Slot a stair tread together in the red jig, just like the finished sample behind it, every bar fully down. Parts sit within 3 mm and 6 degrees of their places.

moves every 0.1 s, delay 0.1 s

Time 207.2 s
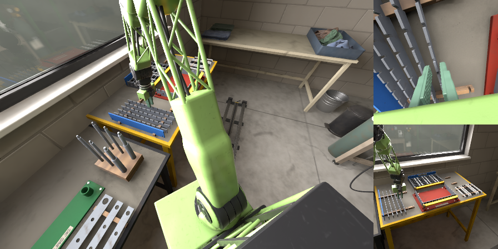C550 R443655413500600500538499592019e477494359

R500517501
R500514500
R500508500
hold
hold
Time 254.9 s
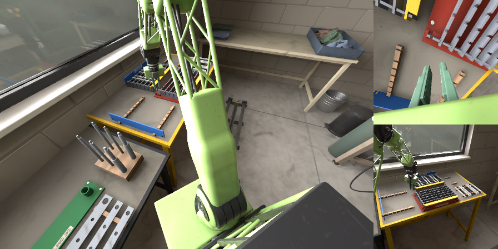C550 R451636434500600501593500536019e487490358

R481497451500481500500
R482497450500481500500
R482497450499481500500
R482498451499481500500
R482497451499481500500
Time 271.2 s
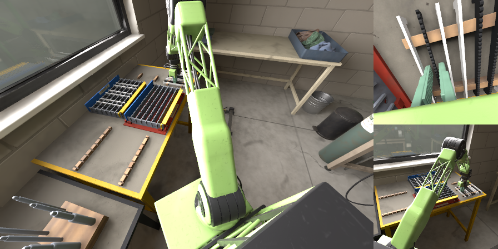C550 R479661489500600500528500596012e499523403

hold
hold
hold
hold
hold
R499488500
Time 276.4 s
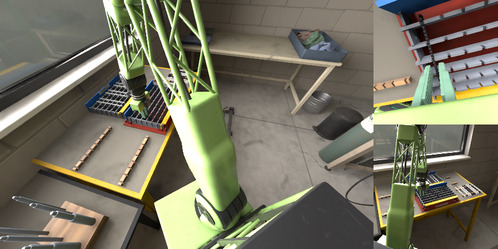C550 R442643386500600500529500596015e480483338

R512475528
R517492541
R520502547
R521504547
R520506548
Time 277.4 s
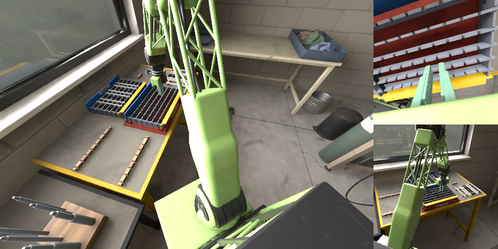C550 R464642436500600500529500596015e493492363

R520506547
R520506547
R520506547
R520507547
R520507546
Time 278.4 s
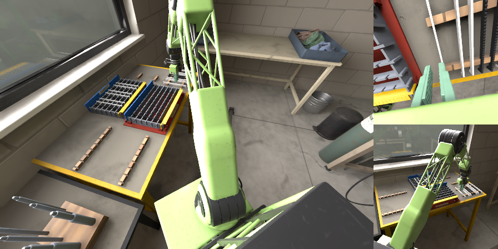C550 R483649480500600500529500596015e503512393

R502505506
hold
hold
hold
R494507501500499500500
R489515503
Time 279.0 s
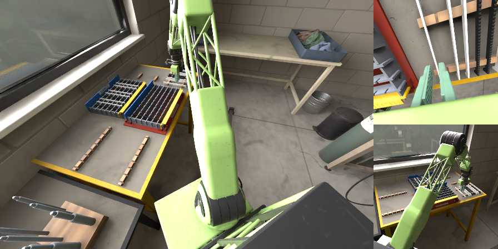C550 R483651482500600500529500596015e502514395

R488519504
R490516503
R491514502
R493513501
hold
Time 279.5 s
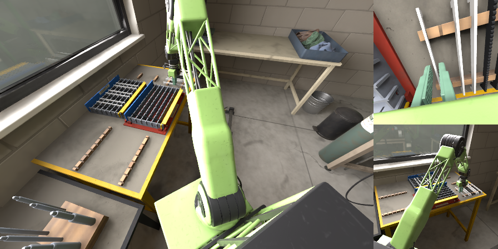C550 R478660483500600500528500596015e498520400

R499501500
R500500500500500500485
hold
hold
hold
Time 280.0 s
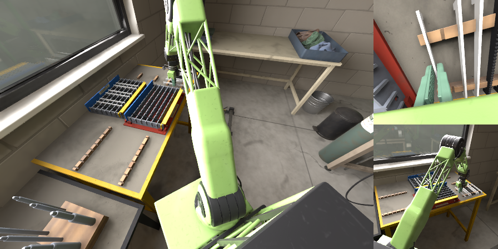C550 R477661483500600500528500596003e498520400

hold
hold
hold
hold
R500489500
R500476499
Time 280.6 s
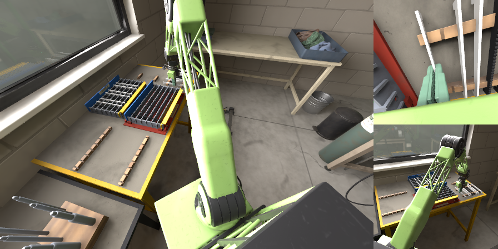C550 R477660483500600500528500596003e498519399

R499463496
R496458490
R491468474
R485482459
R482493452
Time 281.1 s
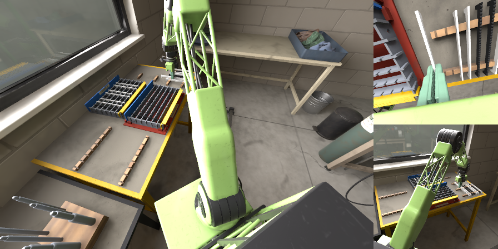C550 R473642472500600500528500596003e498506385

R482497450
R483499450
R482499450
R482499450
R482500450
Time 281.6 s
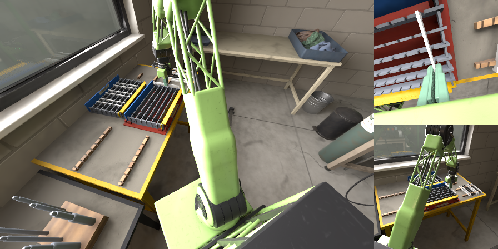C550 R463641444500600501528499596003e492495369

R482500450
R482499450
R482499450
R482499451
R482500451
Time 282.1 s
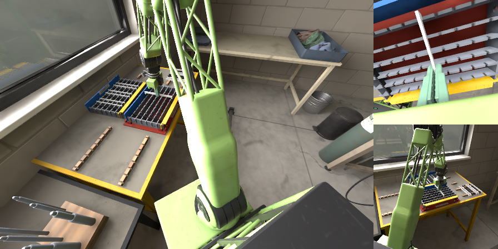C550 R453641419500600501528499596003e487488353

R482500451
R484501456
R487503463
R491506474
R494507485
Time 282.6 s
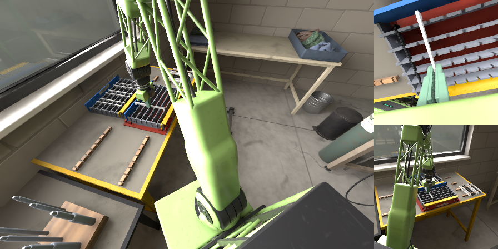C550 R445643396500600501528499596003e482484342

R497504494
hold
R501500500
hold
R500500500
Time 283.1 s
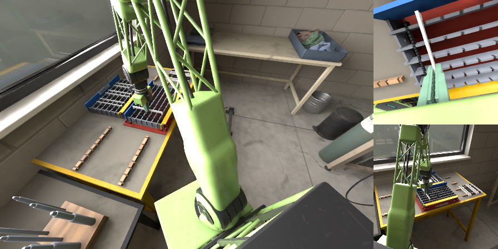C550 R444644393500600500528500596003e481484342

hold
R500502500
R500507501500501500500
R499510501
R499511500
R500510500
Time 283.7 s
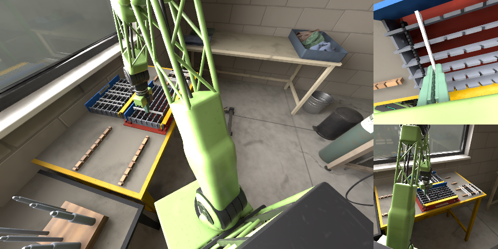C550 R443648393500600500529500596003e479486345

R500510500
R500510500
R500508500
R500505500
hold
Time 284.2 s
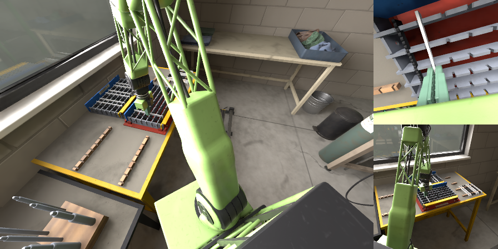C550 R443652393500600500529500596003e477488348

hold
R500502500500500500510
R500501500500500500509
hold
R500497500
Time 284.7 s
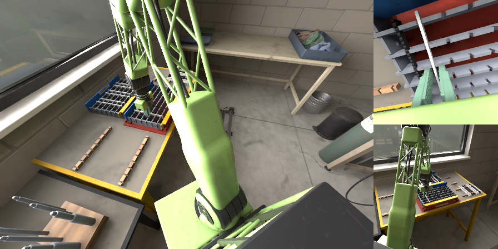C550 R443653393500600500529500596015e476488348

R500487500
R501476500
R502464503
R504459511
R512472527
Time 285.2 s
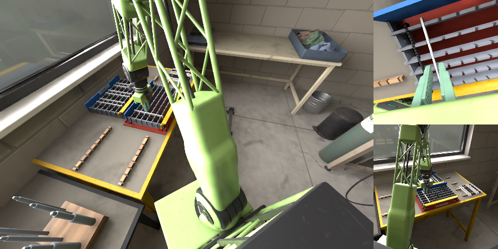C550 R444638395500600500529500596015e484482339

R517490542
R520503550
R521505549
R521507550
R521508550
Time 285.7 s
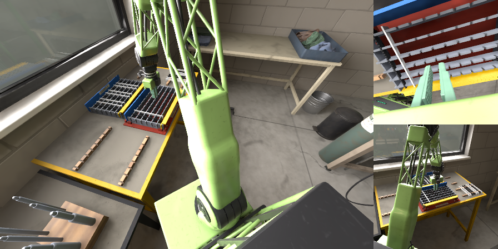C550 R457637424500600500529501596015e490487353

R521508549
R521508549
R521508549
R521507549
R521507549
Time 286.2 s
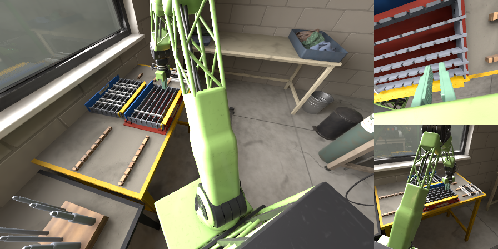C550 R469641451500600499529501596015e495496371

R521508550
R520508550
R520507549
R521507548
R521508548
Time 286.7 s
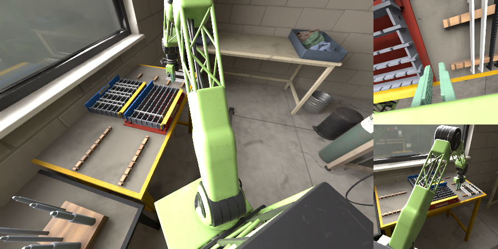C550 R480645476500600499529501596015e501508389

R519509544
R515510537
R510510525501499500500
R506509515
R503505506
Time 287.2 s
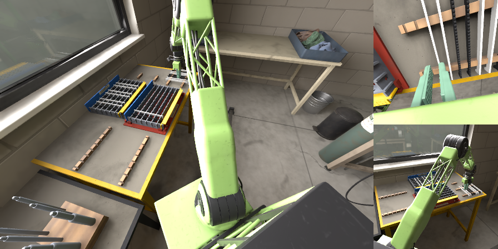C550 R487650493500600500528500596015e505519401

R501502502
hold
hold
R494508501
R489515502
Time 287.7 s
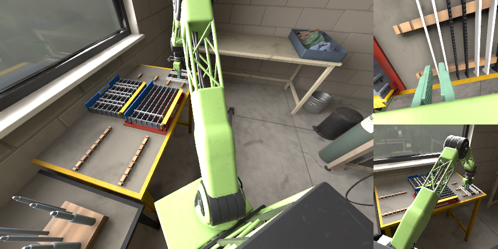C550 R486653494500600500528500596015e504520402

R487519503
R489516503
R491514502
R494512501
R497507501500501500500
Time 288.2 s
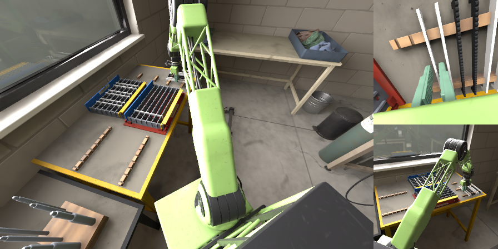C550 R481661495500600500528500596015e501526406

hold
hold
R500500500500500500485
hold
hold
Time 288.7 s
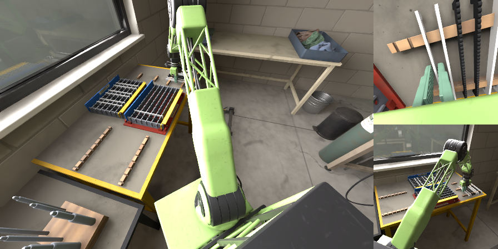C550 R481661495500600500529500596004e500526406

hold
hold
hold
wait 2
R500488500
R500475499
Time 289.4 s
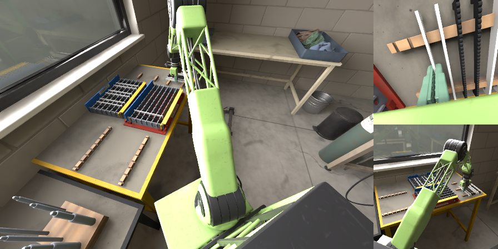C550 R481660495500600500529500596003e500525405

R498462494
R495458488
R490468471
R485484456
R481494450
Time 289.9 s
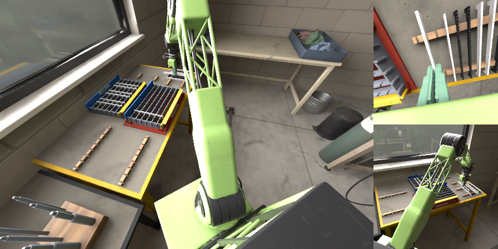C550 R478643486500600500529500596003e499511392

R481497448
R482499448
R482499448
R481499449
R481500449
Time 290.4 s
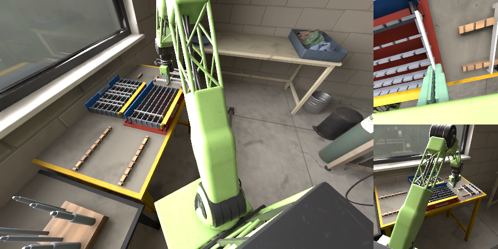C550 R466642454500600501529499596003e494499375

R482499448
R482499448
R481499448
R481500449
R482500449
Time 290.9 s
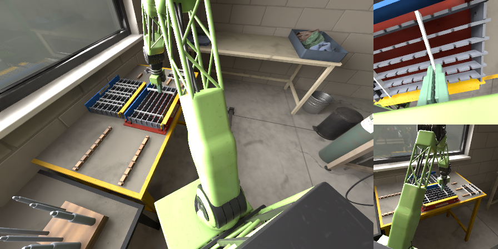C550 R456641428500600501529499596003e488490358

R482500450
R483501454
R486503460
R490506472
R494507484
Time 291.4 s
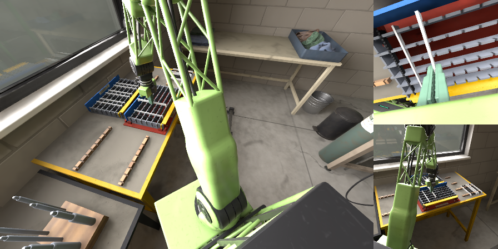C550 R447643403500600501529499596003e483485346

R497504493
R499501498
hold
hold
R500504500
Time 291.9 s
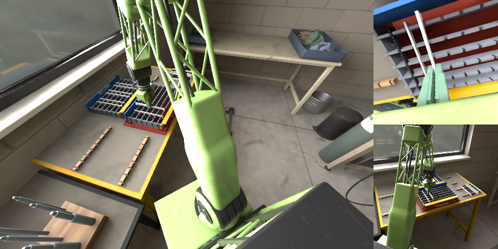C550 R446644401500600500529500596003e482486346

R500509501
R500511501
R500511500
R500511500
R500510500
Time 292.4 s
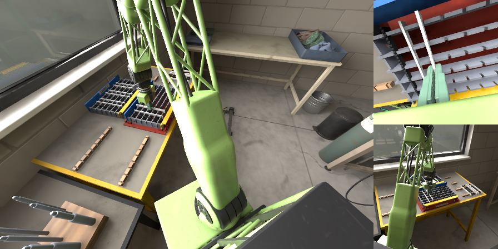C550 R446650401500600500529500596003e479488350

R500508500
R500506500
R500504500
hold
hold
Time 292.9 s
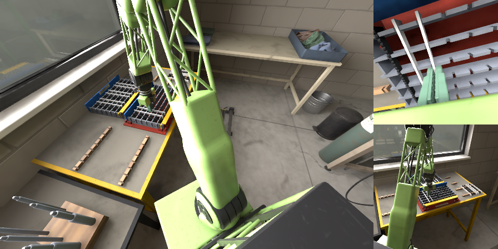C550 R446652401500600500529500596003e478490352

R500502500500500500510
R500501500500500500509
hold
R500498500
R500487500
R501476501
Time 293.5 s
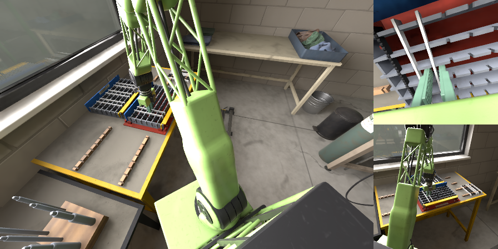C550 R446650401500600500529500596015e479488350

R503466508
R507464518
R514477532
R519493544
R520503551
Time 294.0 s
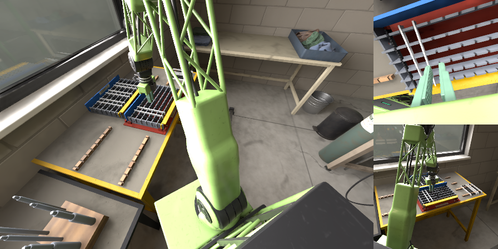C550 R452637414500600500529500596015e488485349

R521505551
R521507550
R521507550
R521506550
R521506551
